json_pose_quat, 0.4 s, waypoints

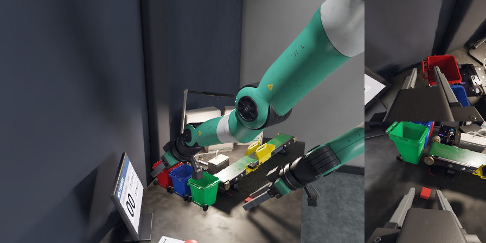R 278 -44 18, 70 7 -71, 10 -100 0, 48. L 545 41 78, 70 -16 -70, -12 -99 11, 40. Base. Camera -43 705 562, 56 -75 -35, -80 -59 -2
{"right": {"position": [0.278, -0.044, 0.018], "rotation": [0.020, -0.923, -0.043, -0.382], "gripper": 0.048}, "left": {"position": [0.545, 0.041, 0.078], "rotation": [0.072, 0.921, -0.034, 0.381], "gripper": 0.040}, "base": [0.000, 0.000, 0.000]}

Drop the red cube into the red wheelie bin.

{"right": {"rotation": [0.020, -0.923, -0.043, -0.381], "gripper": 0.016}, "left": {"position": [0.546, 0.041, 0.078], "rotation": [0.071, 0.921, -0.034, 0.381], "gripper": 0.016}}
